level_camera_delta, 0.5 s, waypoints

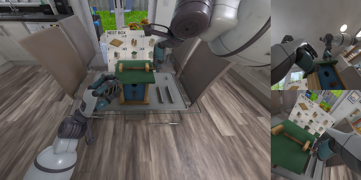R 108 258 406, -1 100 0, -1 0 100, 5, tips 21 44 153, 30 69 154, 5 69 155. L -75 283 292, 76 0 65, 0 100 0, 33, tips 21 -31 153, 30 -85 155, 6 -85 155. Base. Head 0 46. Camera 470, 0 72 70, 100 0 0

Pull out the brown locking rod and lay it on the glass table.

R665517516501479500495t501515496i499490497m500496498 L500500500500500500501t500500500i500500500m500500500 B500500500
